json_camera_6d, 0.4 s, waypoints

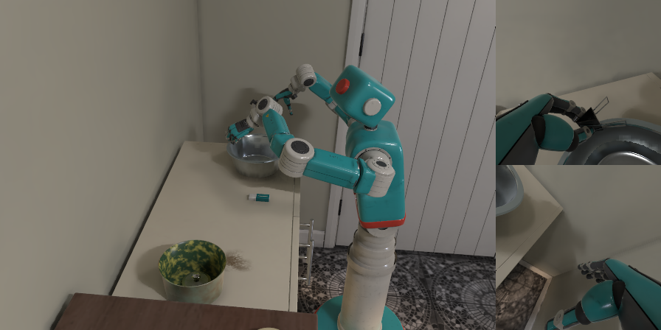R 118 -190 1674, -1 86 52, -90 -23 37, 63, tips 10 -8 81, 14 69 82, 3 70 83, -8 70 80, -19 69 68. L -46 -82 1472, -23 54 81, 92 -16 36, 4, tips 10 -22 82, 16 -36 83, 4 -35 82, -7 -27 38, -14 -27 34. Camera 812, 1 -86 -52
{"right": {"position": [0.118, -0.190, 1.674], "rotation": [-0.438, 0.461, -0.772, -0.899, -0.233, 0.371], "gripper": 0.063, "thumb": [0.010, -0.008, 0.081], "index": [0.014, 0.069, 0.082], "middle": [0.003, 0.070, 0.083], "ring": [-0.008, 0.070, 0.080], "little": [-0.019, 0.069, 0.068]}, "left": {"position": [-0.046, -0.082, 1.472], "rotation": [-0.322, -0.827, 0.462, 0.919, -0.155, 0.362], "gripper": 0.004, "thumb": [0.010, -0.022, 0.082], "index": [0.016, -0.036, 0.083], "middle": [0.004, -0.035, 0.082], "ring": [-0.007, -0.027, 0.038], "little": [-0.014, -0.027, 0.034]}}

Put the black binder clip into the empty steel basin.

{"right": {"position": [0.118, -0.191, 1.674], "rotation": [-0.438, 0.461, -0.772, -0.899, -0.233, 0.371], "gripper": 0.063, "thumb": [0.010, -0.008, 0.081], "index": [0.014, 0.069, 0.082], "middle": [0.003, 0.070, 0.083], "ring": [-0.008, 0.070, 0.080], "little": [-0.019, 0.069, 0.068]}, "left": {"position": [-0.005, -0.083, 1.492], "rotation": [-0.258, -0.839, 0.480, 0.948, -0.123, 0.294], "gripper": 0.000, "thumb": [0.012, -0.037, 0.076], "index": [0.014, -0.028, 0.080], "middle": [0.003, -0.029, 0.079], "ring": [-0.007, -0.026, 0.038], "little": [-0.014, -0.027, 0.034]}}
